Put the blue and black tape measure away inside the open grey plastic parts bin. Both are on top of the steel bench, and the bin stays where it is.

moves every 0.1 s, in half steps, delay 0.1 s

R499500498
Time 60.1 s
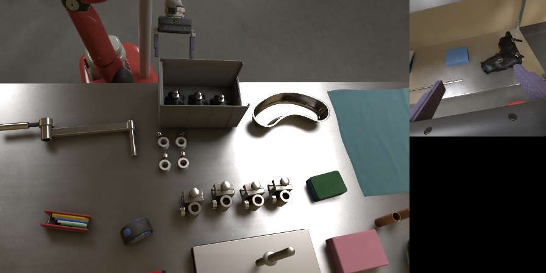C562 R511736442507556418401496489110e423726486

R499496498
R499484498e500484500
R499468498e500468500
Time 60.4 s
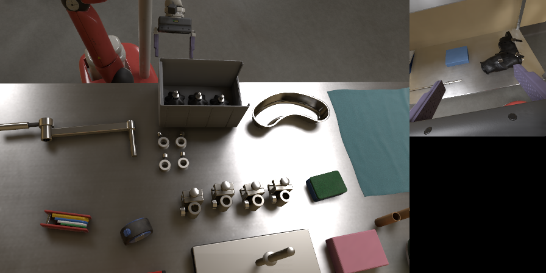C562 R511736442507556418401496489110e423725486

R499454498e502456499
R499446498e504454498
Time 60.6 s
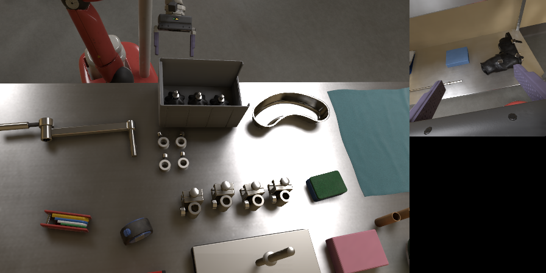C562 R511733442507556418401496489110e423723486

R501450497e502454499
R500452496e502454499
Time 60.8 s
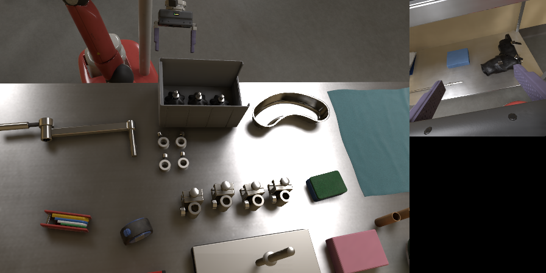C562 R511727442507556418401496489110e424718486

R498456496e500456500
R499456498e500456500
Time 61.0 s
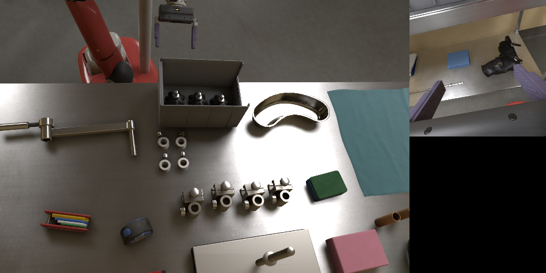C562 R511722442507556418401496489110e424713486

R499456498e500456500
R499456498e500456500
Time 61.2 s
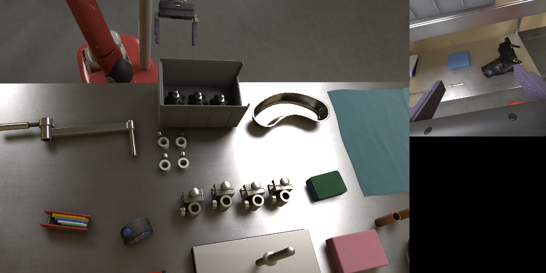C562 R511718442507556418401496489110e424709486

R499458498e500456500
R499462498e498456501
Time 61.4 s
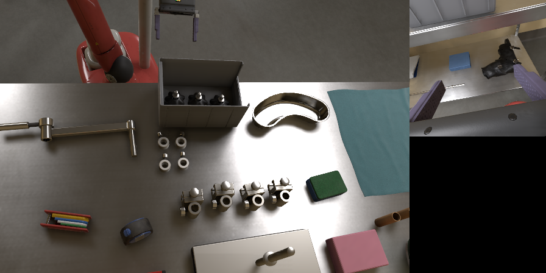C562 R511712442507556418401496489110e424702486

R499470498e496460502
Re498476501
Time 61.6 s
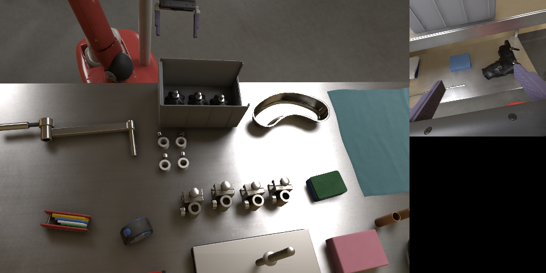C562 R511708442507556418401496489110e423698486

hold
hold
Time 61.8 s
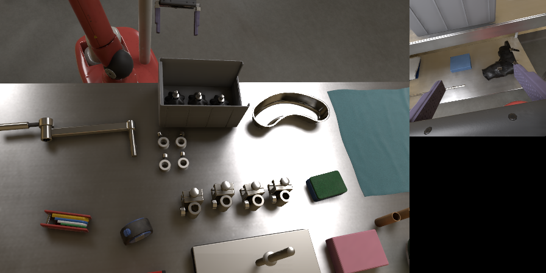C562 R511707442507556418401496489110e423697486

hold
hold
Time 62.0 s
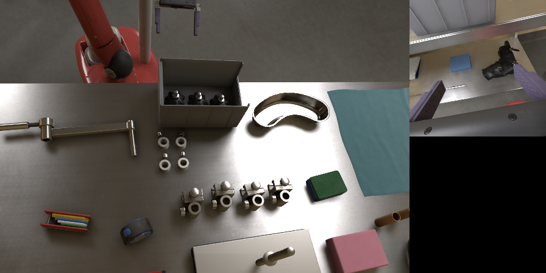C562 R511707442507556418401496489110e423697486

R498504470499500494500
R498512441498498487500
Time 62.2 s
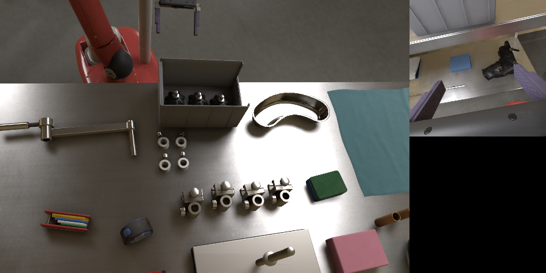C562 R511708441508556417401497489110e423697486

R493518414496498479500
R488516408493496472500
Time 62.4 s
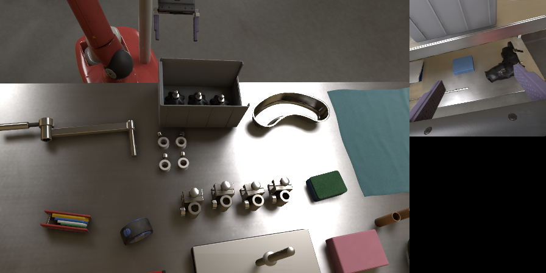C562 R511710432512554417401503488110e420699486

R482504415490496467500
R479486430487496464500
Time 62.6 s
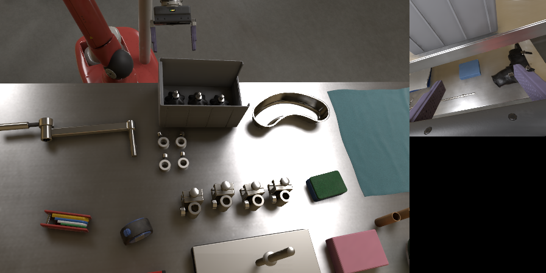C562 R510711425517551416402511487110e417700487

R478468446484498463500
R474456457481500462500
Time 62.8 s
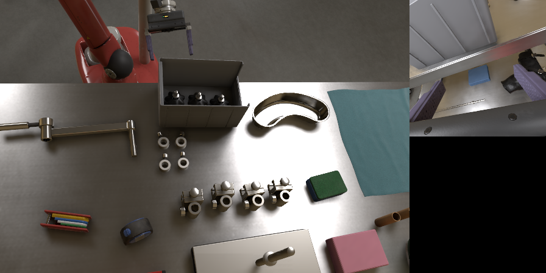C562 R508709419524545414404523485110e413703488

R474446466480502465500
R471440468477502467500
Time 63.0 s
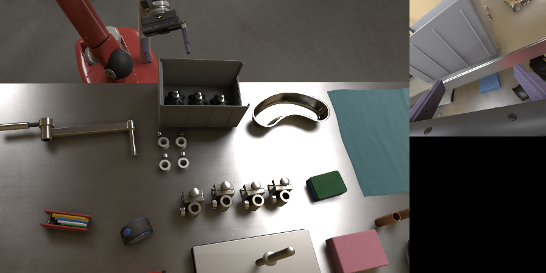C562 R505702414530533410408536483110e408707492

R471434468475502468500
R467430465475504468500
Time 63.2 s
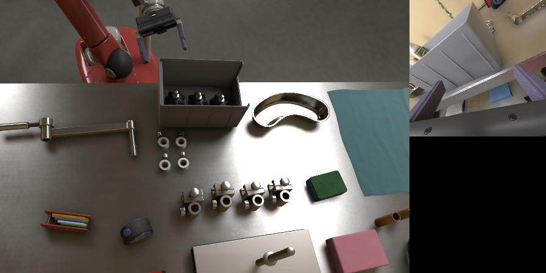C562 R502696411532522408413545480110e406710495

R467428456474506470500
R464428446473506473500
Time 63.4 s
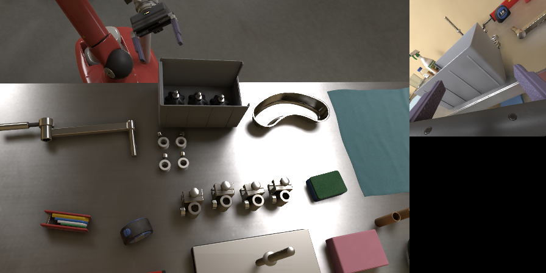C562 R498688407532510406418552477110e406712499

R461432430471508478500
R455440418471508481500e538488528
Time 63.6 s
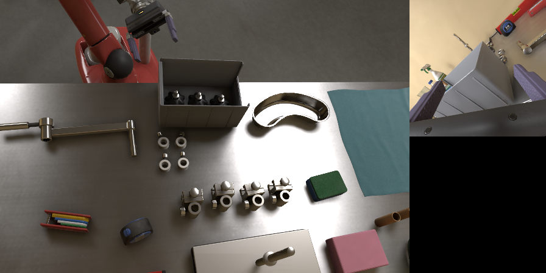C562 R494681401530498405422557474110e408712502

R453456410472508489500e539484516
R448472409477506498500e530482501
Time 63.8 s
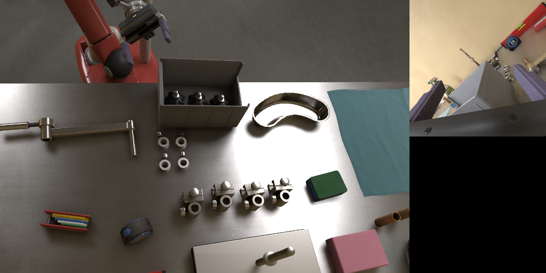C562 R491677394528490405424558471110e411711503

R446486409481502507500e510482479
R446496409483500515500e484486454
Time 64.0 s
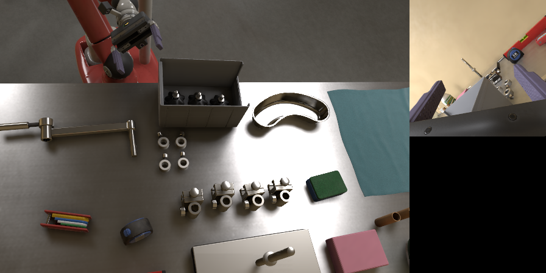C562 R484674383527481405422554468110e414708502

R454506407487498524500
R465512406491496531500
